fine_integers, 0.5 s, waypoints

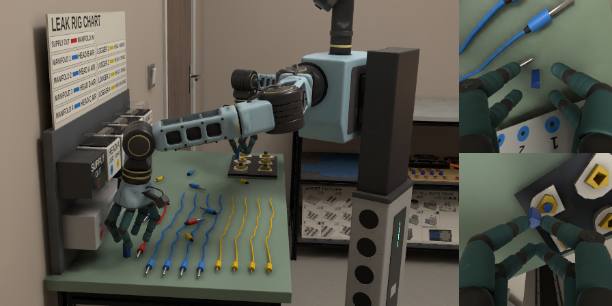R 342 54 95, 0 1 -100, 1 -100 -1, 9, tips 19 -13 131, 19 12 131, -19 5 130, -19 -5 130. L 199 709 55, 14 -1 -99, 6 100 0, 32, tips 19 25 131, 19 -24 132, -19 -24 131, -19 24 131. Base. Camera -611 1530 542, 54 -80 -25, -82 -57 2
34226,5424,9544,-31352,-97,26,861,1855,-1254,13053,1857,1227,13086,-1857,522,12989,-1857,-524,12989,19908,70922,5493,927,30022,-136,3239,1859,2453,13117,1857,-2407,13150,-1857,-2417,13111,-1857,2423,13086,0,0,0

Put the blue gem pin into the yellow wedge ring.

33810,-213,9363,-27031,16092,61,0,1855,35,12441,1857,-786,12095,-1857,-1242,11934,-1857,1241,11934,19909,70933,5493,924,30023,-122,3252,1859,2447,13120,1857,-2400,13156,-1857,-2354,13058,-1857,2433,13082,3,-7,-2
